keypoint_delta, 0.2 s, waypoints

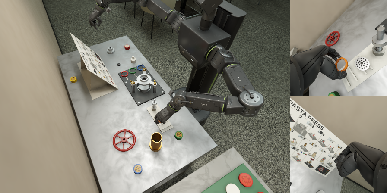R -326 603 1026, 0 100 0, -92 0 -38, 0, tips 18 37 68, 14 41 105, 5 36 62, -8 34 56, -19 32 50. L 97 837 463, 7 99 8, 90 -10 42, 40, tips 13 -13 104, 20 -66 105, 5 -66 105, -8 -34 50, -17 -33 45. Base. Camera 916, 0 80 60, 100 0 0

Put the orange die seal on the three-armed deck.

R500500500500500500500500500t500500499i500500500m501500500r500500500l500500500 L501451527475506476500496491t501493499i499505499m500503499r500500500l500500501 B500500500
